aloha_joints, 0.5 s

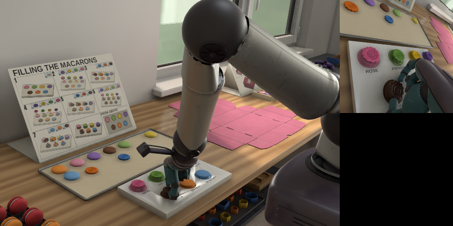R joints -58 62 -43 122 -14 -4 94, 457 34 23, 0 0 -100, 73 -68 0, 23, tips 17 21 106, 17 73 108, 7 45 62, -10 43 55, -22 42 51. Torso joints 729. Camera -111 797 599, 57 -74 -34, -77 -63 7
[-1.005, 1.084, -0.755, 2.132, -0.249, -0.074, 1.638, 0.24, 0.017, 0.021, 0.106, 0.017, 0.073, 0.108, 0.007, 0.045, 0.062, -0.010, 0.043, 0.055, -0.022, 0.042, 0.051, 0.729]

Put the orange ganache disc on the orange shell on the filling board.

[-1.005, 1.076, -0.757, 2.134, -0.252, -0.070, 1.634, 0.31, 0.016, 0.016, 0.107, 0.016, 0.077, 0.108, 0.007, 0.044, 0.074, -0.010, 0.041, 0.064, -0.021, 0.039, 0.058, 0.729]
